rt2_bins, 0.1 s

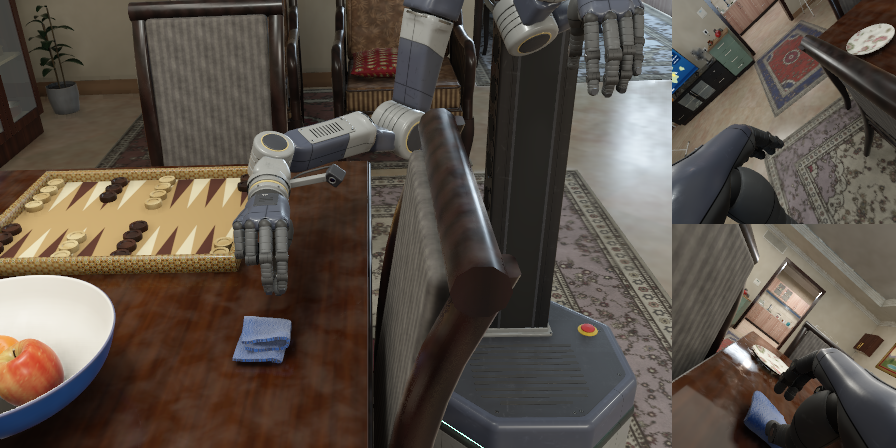R 546 -479 813, 60 3 -80, 80 5 60, 30, tips 15 24 125, 24 69 125, 6 70 126, -10 40 66, -21 39 59. L 424 -61 1057, 0 0 -100, -100 0 0, 96, tips 15 12 123, 21 -106 124, 4 -106 125, -13 -107 122, -28 -104 102. Camera 1323 -343 1316, -88 -6 -47, -4 100 -5

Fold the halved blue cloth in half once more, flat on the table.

0 128 128 128 128 128 128 175 128 128 128 128 128 128 128 128 128 128 128 128 128 128 128 128 128 128 128 128 128 0 128 128 128 128 128 128 128 128 128 128 128 128 128 128 128
